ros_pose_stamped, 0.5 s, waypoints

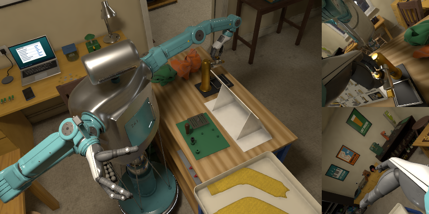R 408 -357 642, 93 37 0, 35 -89 -29, 96, tips 15 -12 123, 21 106 124, 4 106 125. L 243 673 251, -1 0 -100, 34 94 -1, 32, tips 15 -23 124, 24 -71 125, 7 -71 125. Base. Camera 695 -556 1223, -42 54 -73, 85 51 -11
right_pose: {position: {x: 0.4084, y: -0.3571, z: 0.6415}, orientation: {x: -0.706, y: -0.029, z: -0.668, w: 0.234}}
right_gripper: {position: 0.0960}
right_thumb: {thumb_x: 0.0150, thumb_y: -0.0119, thumb_z: 0.1231}
right_index: {index_x: 0.0212, index_y: 0.1056, index_z: 0.1243}
right_middle: {middle_x: 0.0040, middle_y: 0.1062, middle_z: 0.1253}
left_pose: {position: {x: 0.2433, y: 0.6728, z: 0.2514}, orientation: {x: -0.171, y: -0.985, z: 0.002, w: 0.006}}
left_gripper: {position: 0.0323}
left_thumb: {thumb_x: 0.0152, thumb_y: -0.0233, thumb_z: 0.1245}
left_index: {index_x: 0.0237, index_y: -0.0706, index_z: 0.1254}
left_middle: {middle_x: 0.0065, middle_y: -0.0706, middle_z: 0.1254}
base: {forward: 0.0000, left: 0.0000, turn_left: 0.000}

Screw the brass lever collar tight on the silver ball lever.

right_pose: {position: {x: 0.4083, y: -0.3574, z: 0.6414}, orientation: {x: -0.706, y: -0.029, z: -0.668, w: 0.234}}
left_pose: {position: {x: 0.2425, y: 0.6722, z: 0.2514}, orientation: {x: 0.178, y: -0.984, z: 0.001, w: 0.004}}
left_gripper: {position: 0.0326}
left_thumb: {thumb_x: 0.0149, thumb_y: -0.0229, thumb_z: 0.1247}
left_index: {index_x: 0.0237, index_y: -0.0705, index_z: 0.1254}
left_middle: {middle_x: 0.0065, middle_y: -0.0710, middle_z: 0.1246}
base: {forward: -0.0001, left: -0.0001, turn_left: 0.000}
